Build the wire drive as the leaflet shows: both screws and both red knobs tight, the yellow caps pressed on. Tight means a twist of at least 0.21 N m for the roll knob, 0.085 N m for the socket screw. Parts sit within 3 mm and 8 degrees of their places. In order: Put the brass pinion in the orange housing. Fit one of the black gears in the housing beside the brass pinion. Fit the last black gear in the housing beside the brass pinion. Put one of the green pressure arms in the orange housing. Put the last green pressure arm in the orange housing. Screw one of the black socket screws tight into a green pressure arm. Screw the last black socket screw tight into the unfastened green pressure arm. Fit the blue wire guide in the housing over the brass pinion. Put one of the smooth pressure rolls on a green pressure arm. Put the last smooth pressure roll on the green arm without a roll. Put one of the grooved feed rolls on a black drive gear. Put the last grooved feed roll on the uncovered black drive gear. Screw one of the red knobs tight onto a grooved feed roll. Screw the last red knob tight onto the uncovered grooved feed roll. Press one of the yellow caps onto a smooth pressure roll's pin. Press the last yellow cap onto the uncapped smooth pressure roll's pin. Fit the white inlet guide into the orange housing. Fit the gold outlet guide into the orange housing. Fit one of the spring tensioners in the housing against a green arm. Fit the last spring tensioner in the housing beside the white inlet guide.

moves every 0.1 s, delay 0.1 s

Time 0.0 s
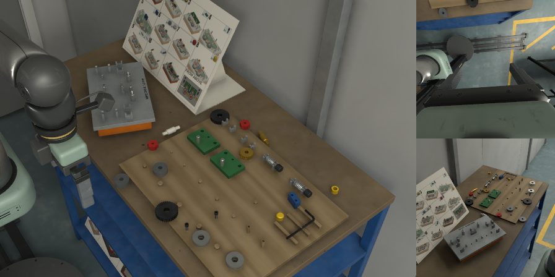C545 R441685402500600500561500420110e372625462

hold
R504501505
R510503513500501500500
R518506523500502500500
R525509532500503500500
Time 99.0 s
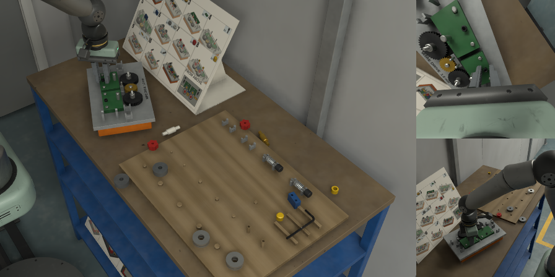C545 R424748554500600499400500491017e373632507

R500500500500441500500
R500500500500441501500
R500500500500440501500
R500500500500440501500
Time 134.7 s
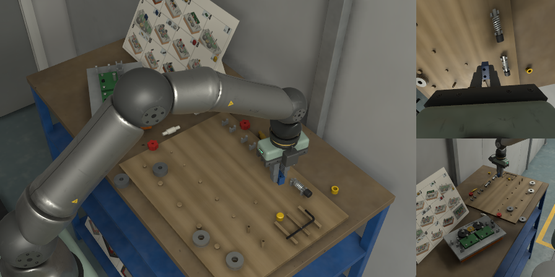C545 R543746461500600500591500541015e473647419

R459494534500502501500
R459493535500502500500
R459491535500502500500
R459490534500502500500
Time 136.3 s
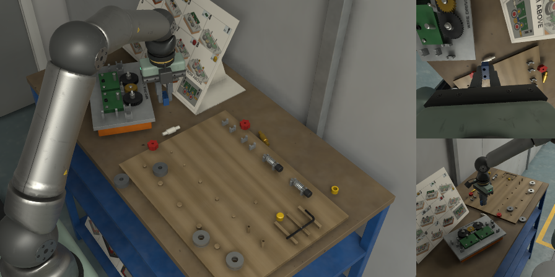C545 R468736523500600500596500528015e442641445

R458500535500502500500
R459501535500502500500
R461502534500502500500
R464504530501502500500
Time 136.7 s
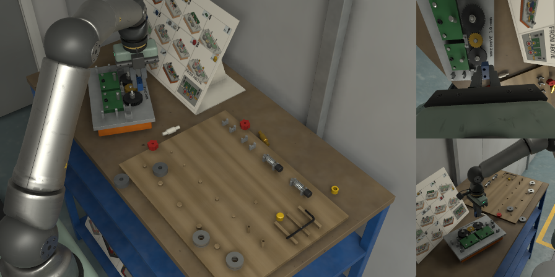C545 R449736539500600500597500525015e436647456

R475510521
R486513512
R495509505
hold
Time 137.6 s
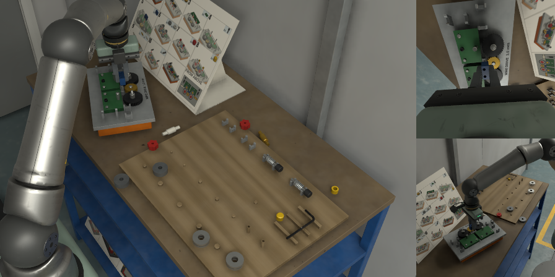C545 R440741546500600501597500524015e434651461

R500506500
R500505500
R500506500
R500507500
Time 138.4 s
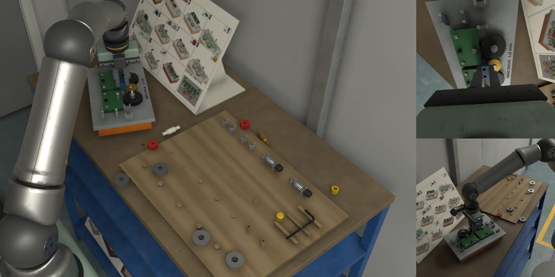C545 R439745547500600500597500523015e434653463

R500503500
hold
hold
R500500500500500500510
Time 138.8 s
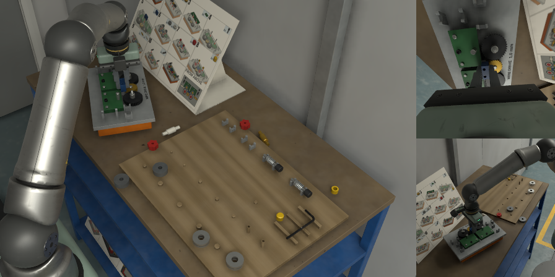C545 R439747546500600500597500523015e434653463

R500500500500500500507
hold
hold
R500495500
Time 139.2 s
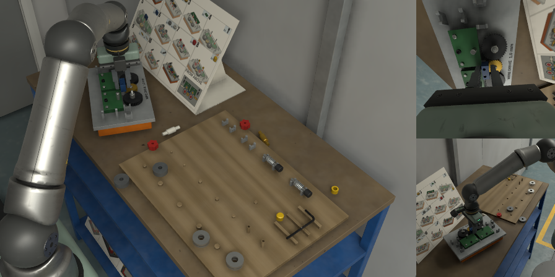C545 R439747546500600500597500523022e434653463

R500485500
R503478493500502500500
R509480480500505500500
R515486468500508500500
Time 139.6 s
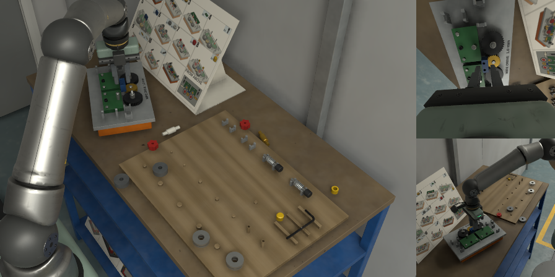C545 R441739543500600500598500520022e434648458

R518493460500510500500
R520498455500512500532
R520500453500513500500
R521500452499512500500
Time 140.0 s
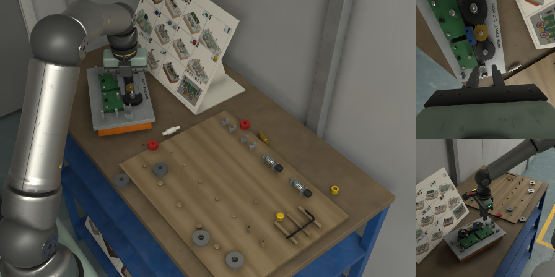C545 R449737526500600501600500505043e434641448

R521500452499512501500
R521500452500512500500
R521501452500512500500
R520503453499512500500
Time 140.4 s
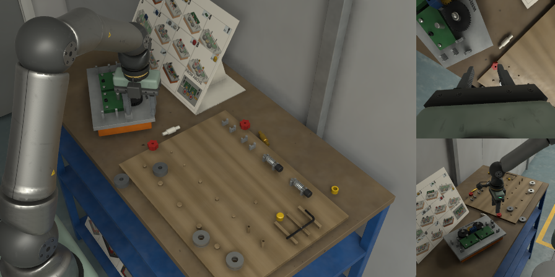C545 R459738503500600501599500484054e433631430

R521507454499512500500
R519511456500512500500
R518515458500511500500
R515516467499508500500
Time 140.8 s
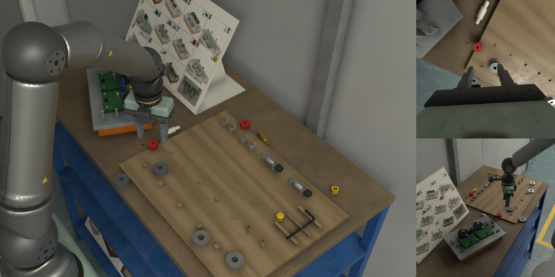C545 R467741485500600501595500468054e431629423

R510515479499506500500
R504511489
R501505496
hold
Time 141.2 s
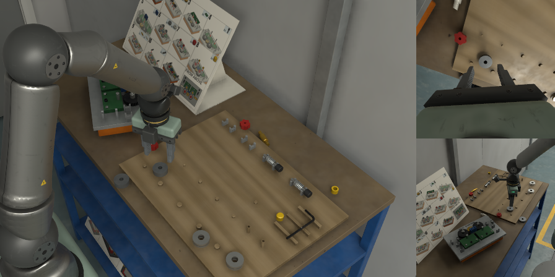C545 R471747477500600500592500461054e433628421

hold
R500500500
R500506500
R500515500
R500520500
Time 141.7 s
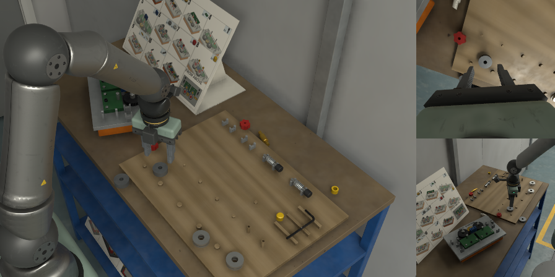C545 R471749477500600500592500461054e434629423

R500521500
R500519500
R500517501
R500513500
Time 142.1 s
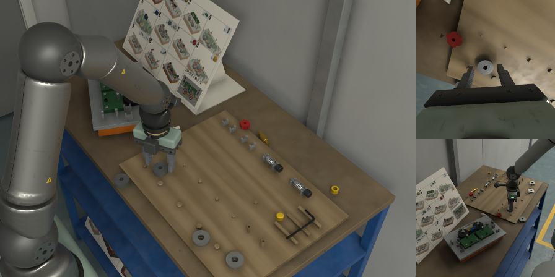C545 R471758477500600500592500461054e438632428

hold
hold
hold
R500500500500500500474
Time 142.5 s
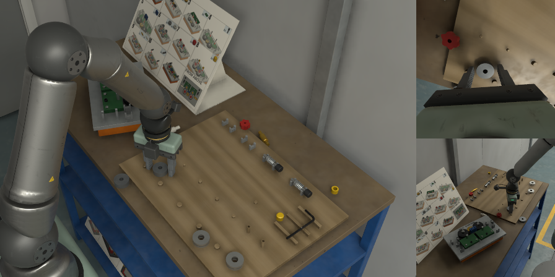C545 R471760477500600500592500462054e439632428

hold
hold
hold
hold
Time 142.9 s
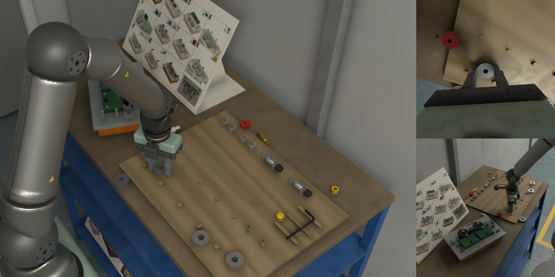C545 R471760477500600500592500461036e439632428

hold
R500489500
R499477502
R495468510
R491466519
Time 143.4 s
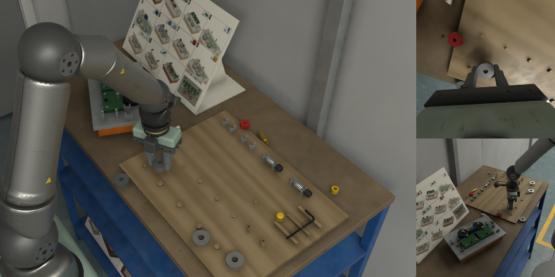C545 R470754478500600500592500461036e436631426

R487468528500499500500
R484473535500498500500
R481478541500498500500
R479484545
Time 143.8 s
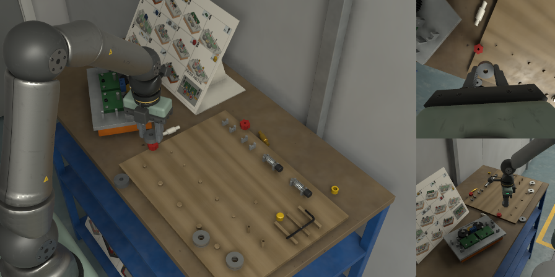C545 R464740491500600500593500463036e432629424

R478491548500498500500
R477496550e499512530
R477499549501498500500e498514532
R476500549501498500500
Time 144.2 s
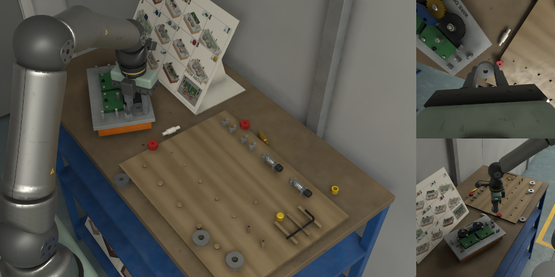C545 R453737515500600500594499466036e431635438

R477500549501498500500
R477500550501498500500
R476500550500498500500
R477500549500498500500
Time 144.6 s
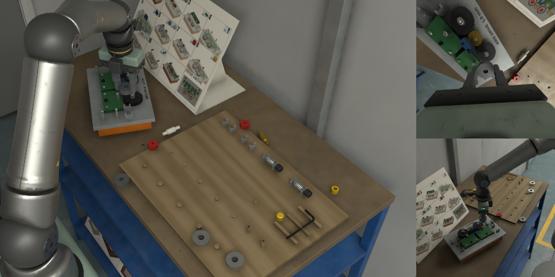C545 R442737536500600500595500469036e430644454

R477501548501498500500
R479502543
R485506531501499500500
R492510518
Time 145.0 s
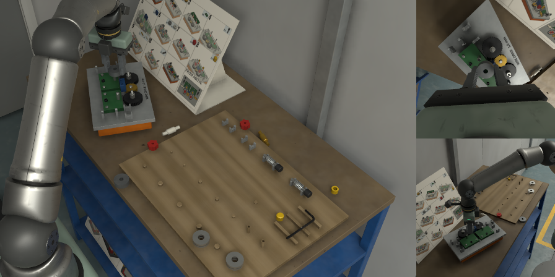C545 R433738554500600500596500471036e427656467

R497507508
hold
hold
hold
hold
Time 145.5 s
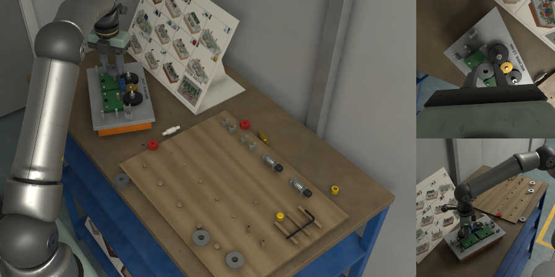C545 R432740556500600501596500471036e427658469

R500502500
R500504499
R500505499
R500504500500499500500
R500504500
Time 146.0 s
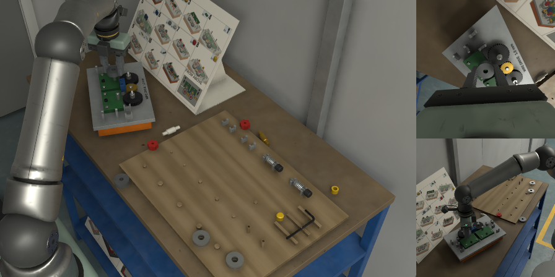C545 R432742556500600501596500471036e427658469

R500505500
R500505500
R500505500
R500505500
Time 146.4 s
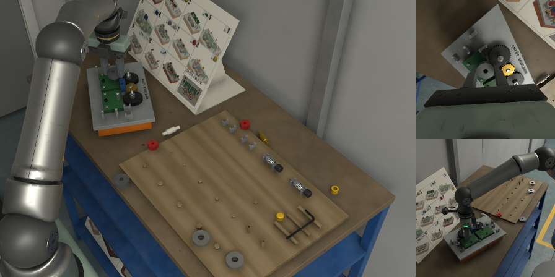C545 R432744556500600501596500472036e427659470

R500505500
R500504499
R500504499
R500505500
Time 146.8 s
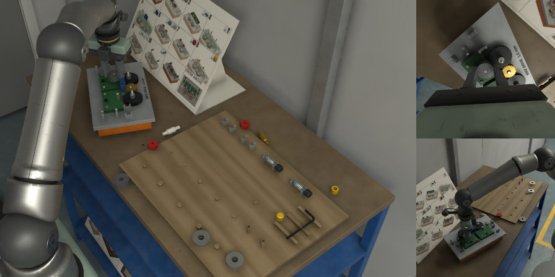C545 R432746556500600501596500472036e427659470

R500505500
hold
R500500499
hold
hold
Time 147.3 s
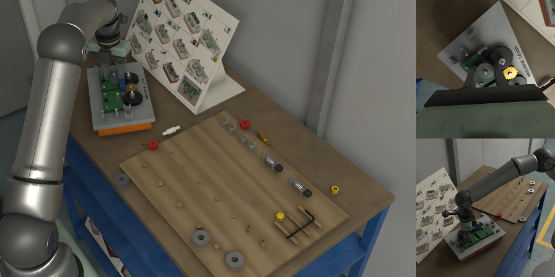C545 R432748556500600501596500472036e427660470

R500501500499500500510
hold
hold
hold
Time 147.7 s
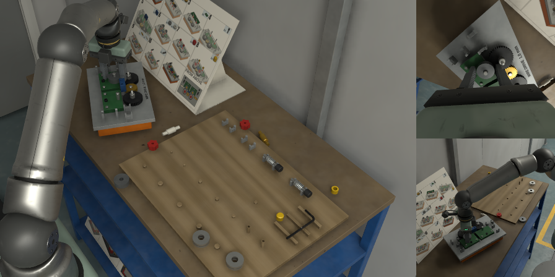C545 R432748556500600500596500472046e427660471

R500494500
R500483500
R501476493501501500500
R503477481500503500500
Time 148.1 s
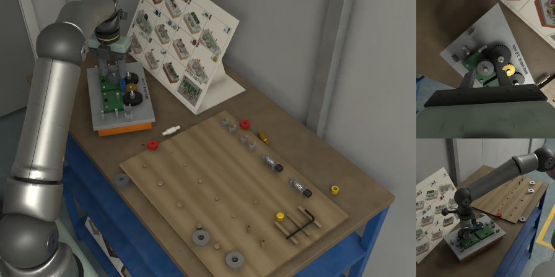C545 R432742555500600500596500471046e427657468

R505483468500505500500
R507492459500507500500
R508498452500507500508
R508500449499507500500
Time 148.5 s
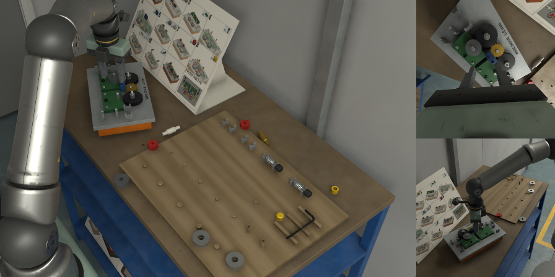C545 R435737541500600501593500464046e427647459

R508500447499508500500
R507500447500508500500
R508500447500508500500
R508500448499508501500
